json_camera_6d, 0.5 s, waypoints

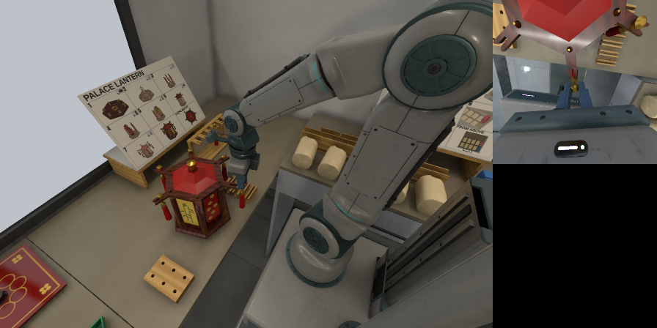R -12 55 672, -1 72 69, 27 -67 70, 14. Base. Camera 1525, 1 -72 -70
{"arm": {"position": [-0.012, 0.055, 0.672], "rotation": [-0.964, -0.196, 0.182, 0.267, -0.667, 0.696], "gripper": 0.014}, "base": [0.000, 0.000, 0.000]}

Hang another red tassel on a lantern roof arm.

{"arm": {"position": [-0.016, 0.055, 0.671], "rotation": [-0.964, -0.197, 0.181, 0.267, -0.666, 0.697], "gripper": 0.000}, "base": [0.000, 0.000, 0.000]}
